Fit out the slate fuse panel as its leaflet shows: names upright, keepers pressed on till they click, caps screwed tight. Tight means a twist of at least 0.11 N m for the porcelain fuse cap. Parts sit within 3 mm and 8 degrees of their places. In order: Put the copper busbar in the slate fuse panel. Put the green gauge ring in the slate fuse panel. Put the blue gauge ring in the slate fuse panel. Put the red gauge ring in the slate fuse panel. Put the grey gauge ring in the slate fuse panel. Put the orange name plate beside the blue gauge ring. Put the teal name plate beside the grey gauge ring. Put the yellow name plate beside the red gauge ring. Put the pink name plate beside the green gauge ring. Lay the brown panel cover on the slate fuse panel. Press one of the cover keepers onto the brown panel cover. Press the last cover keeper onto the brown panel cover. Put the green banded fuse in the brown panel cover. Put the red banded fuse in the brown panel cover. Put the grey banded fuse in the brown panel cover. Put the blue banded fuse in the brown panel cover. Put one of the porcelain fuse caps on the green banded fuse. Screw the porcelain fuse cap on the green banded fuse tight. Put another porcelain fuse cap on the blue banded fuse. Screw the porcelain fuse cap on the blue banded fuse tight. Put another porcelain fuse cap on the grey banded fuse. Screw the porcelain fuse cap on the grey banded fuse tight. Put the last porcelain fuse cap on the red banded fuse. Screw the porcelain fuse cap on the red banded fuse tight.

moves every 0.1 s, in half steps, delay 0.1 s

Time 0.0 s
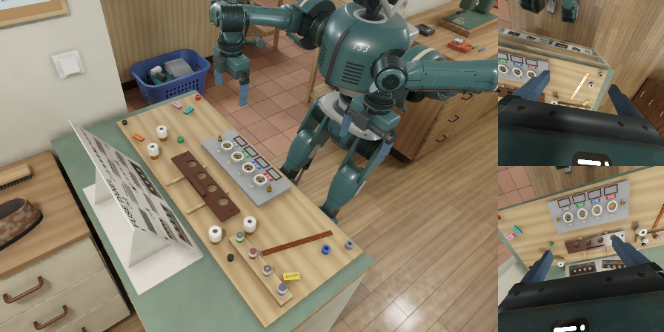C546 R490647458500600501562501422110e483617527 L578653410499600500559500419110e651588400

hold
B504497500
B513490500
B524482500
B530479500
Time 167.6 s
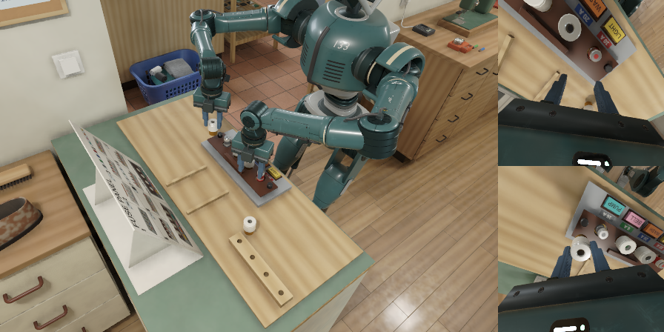C546 R479691473499600501600501492034e464637545 L509695422499600499597500476051e574623390

R542494492500482500500 L500500468500410500500
R523502494 L500500468500408500500
R512506496 L501502467500410500500e513492495
L501502467500410500500
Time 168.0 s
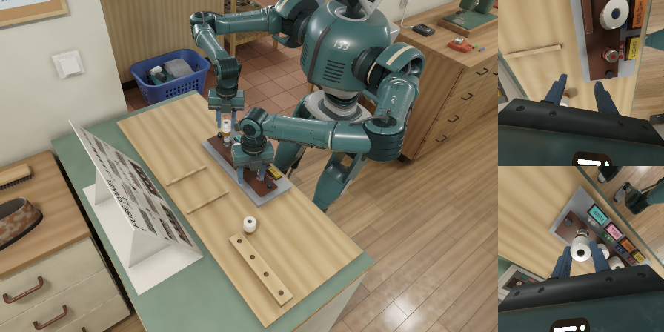C546 R487690471499600501600501505034e464637542 L509695416500600499592500539051e577623389

L499500466500408500500
L500500468500410500500
L501500467500410500500
R500500500 L501502467500410500500
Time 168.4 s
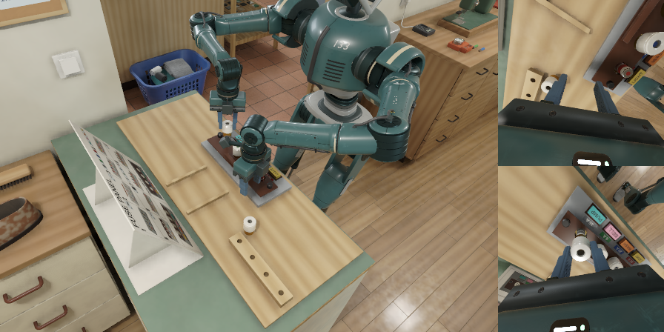C546 R487691471499600501600501504034e464637542 L508695410501600500549500587051e579622388

L501504467500410500500
L500504468500410500500e503492499
L498502467498408499500e503494499
L498500467498408499500e503496499
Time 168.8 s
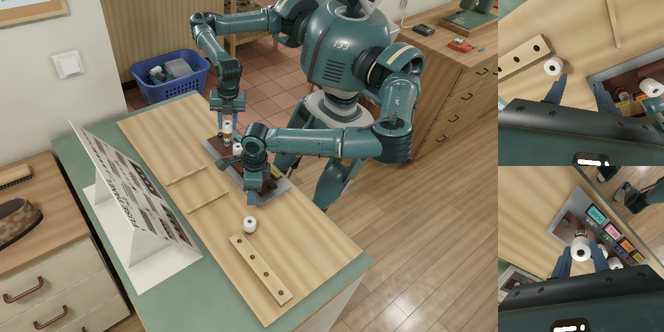C546 R487691471499600501600501504034e464637542 L507696403501600500486500599051e580622387

L501502467500408500500e503496499
L500502464500412500500e506496499
L500504457500414500500
L500508457500432500500
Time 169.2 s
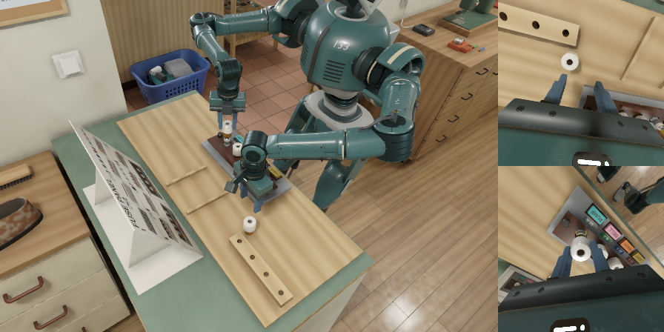C546 R487690471499600501600501504034e464637542 L506696395501600501429500570051e580622387

L500514461500462500500
L499512473500486500500
hold
hold
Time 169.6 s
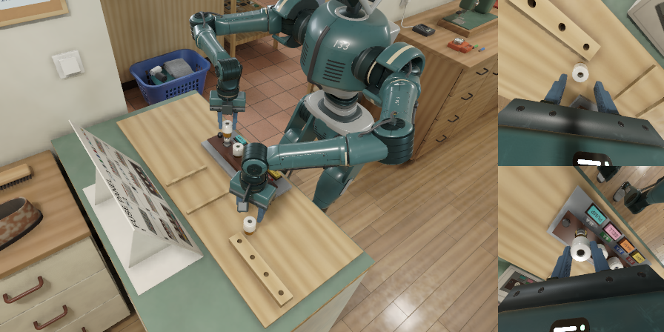C546 R487691471499600501600501504034e464637542 L506698388501600502413500550051e580623387

hold
hold
R500510500500500500505
R499518502
R499526502
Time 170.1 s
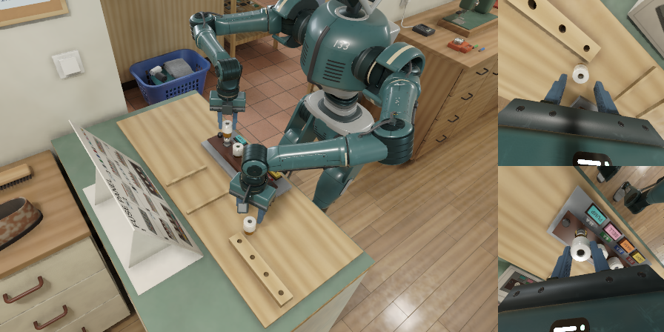C546 R487692471499600501600501504035e464638542 L506698388501600501414500550051e580623387

R498528499
R500534500
R500536500
R500530500
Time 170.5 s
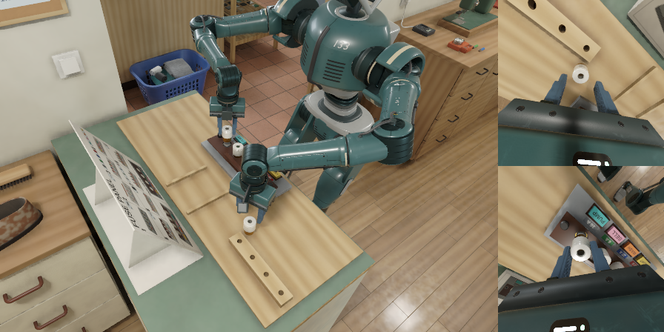C546 R487698471499600501600501504035e464642542 L506698388501600501414500551051e580623387

R503522499
R503512499
R500504500500504500500
R500504500501532498500
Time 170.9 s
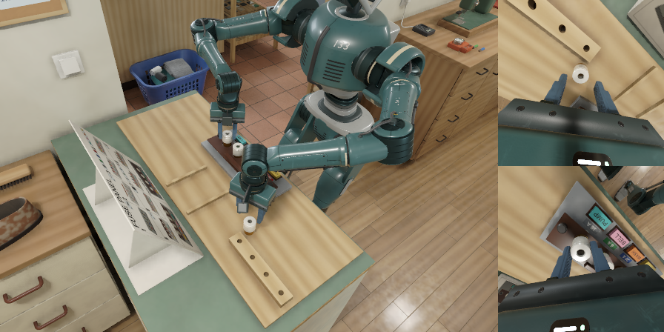C546 R487702471499600501600501504035e465643542 L506698388501600501414500551051e580623387

R500504500500566500500
R500504500500594500500
R502504501498610499500
R502504501498616499500
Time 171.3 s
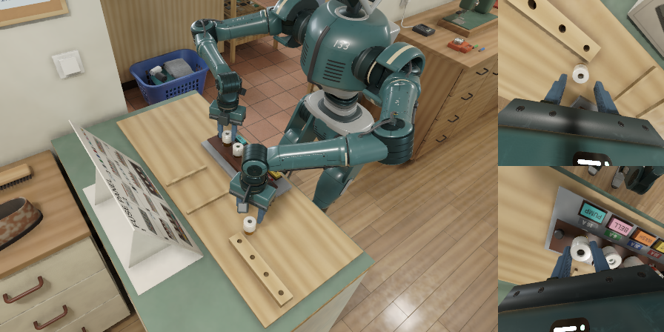C546 R487702472499600501590501456035e465645542 L506698388501600501414500551051e580623387

R502504501498618499500
R502504501501620498500
R502504501499618497500
R503504499498620499500
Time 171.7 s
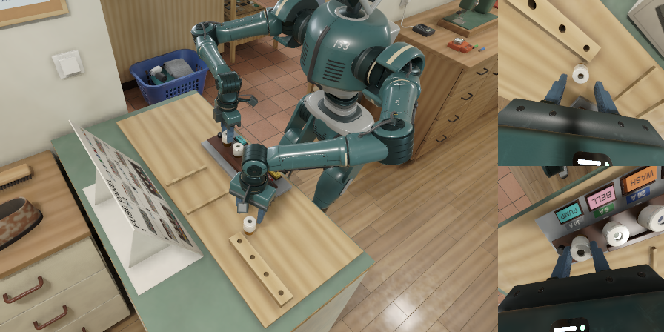C546 R488702473500600501528501404035e466648543 L506698388501600501414500551051e580623387

R503504499500620500500
R503504499500618500500
R503506499500618500500
R501506498500618500500
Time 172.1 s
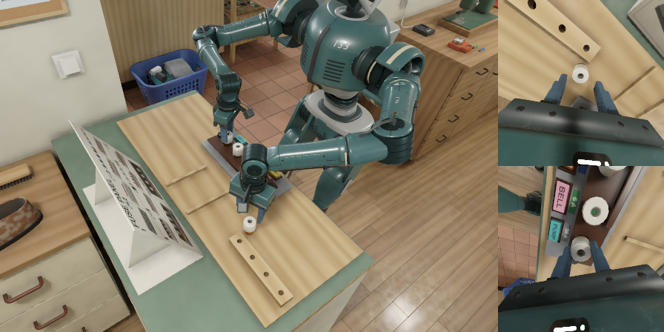C546 R489702473501600500447501415035e466651543 L506698388501600501414500551051e580623387

R502506497500620500500
R502506497500620500500
R502506497498618499500
R501506498498618499500
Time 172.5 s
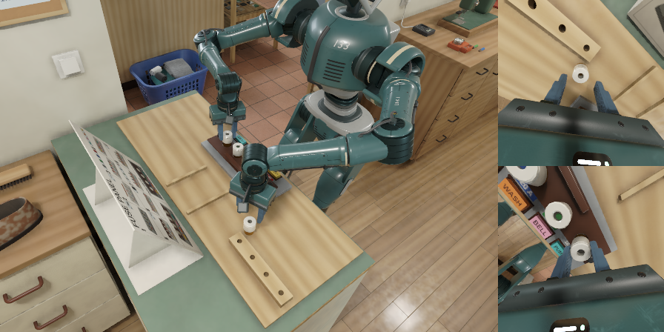C546 R490702472501600500401501483035e468655543 L506698388501600501414500551051e580623387

R501506498500620500500
R501504498500618500500
R499504497500618500500
R499504497500618500500e507516497
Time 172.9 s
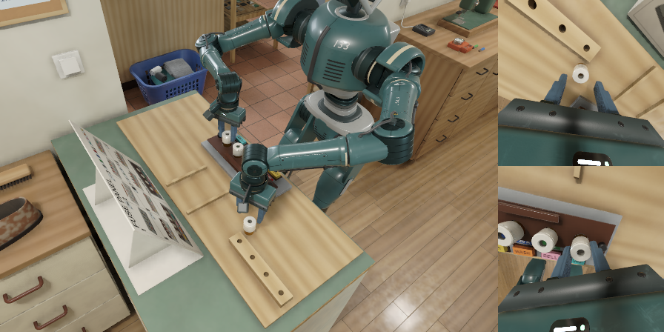C546 R490702471500600499422501562035e469659543 L506698388501600501414500551051e581623387

R499504497500618500500e498496499
R499504497500620500500
R499504497500620500500
R498504499500620500500e500498500
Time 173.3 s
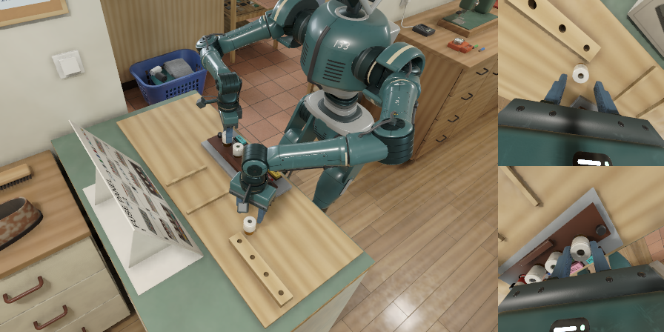C546 R489702470499600499494501600035e470660543 L506698388501600501414500551051e581623387

R498504499500616500500
R498504499500604500500
R500504500500586500500
R500504500500552500500
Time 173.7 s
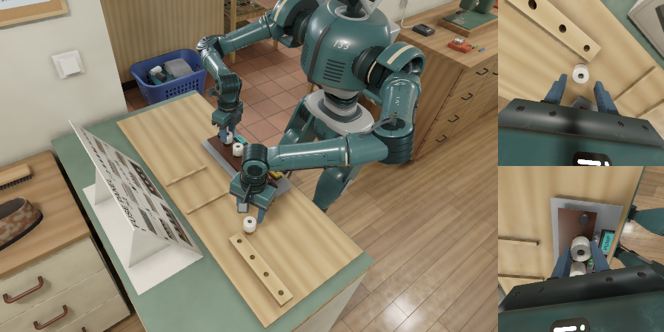C546 R488702470499600500566501575035e470661543 L506698388501600501414500551051e581623387

hold
hold
hold
R500504500500500500514
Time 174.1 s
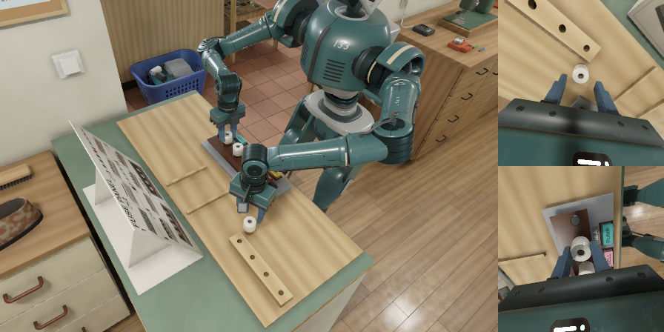C546 R487702470499600500577501564035e470661543 L506698388501600501414500551051e580623387

R500504500500500500511
hold
hold
R500500500500482500500
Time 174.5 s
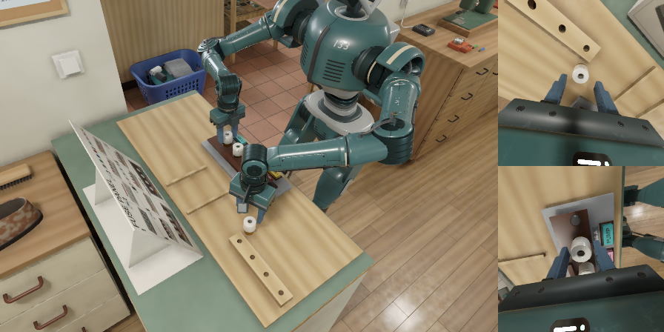C546 R487703470499600500577501564046e470662543 L506698388501600501414500551051e580623387

R500500500500448500500
R500500500500416500500
R500498500500392500500
R500498500500382500500
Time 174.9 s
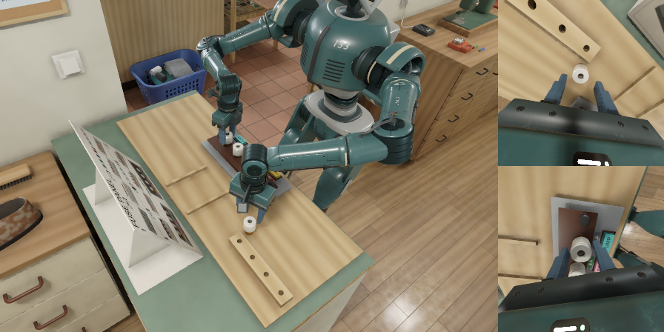C546 R488703470499600500534501594046e469659543 L506698388501600501414500551051e580623387

R500500500500376500500
R500500500500376500500
R499500502500376500500
R498500499500376500500
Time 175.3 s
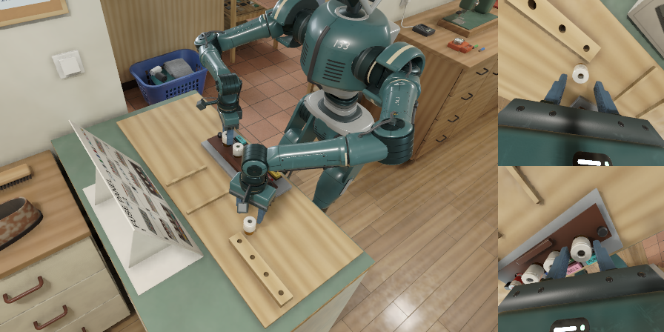C546 R489703470499600499448500586046e468654543 L506698388501600501414500551051e580623387

R500500500500376500500
R500500500500376500500
R500500500500376500500
R500500500500376500500
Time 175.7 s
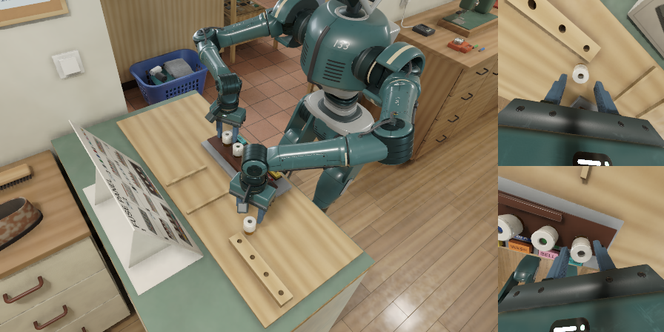C546 R490703471500600499401500514046e466651543 L506698388501600501414500551051e580623387

R500500500498376499500
R500500500500376500500
R500500500500376500500
R500500500500376500500
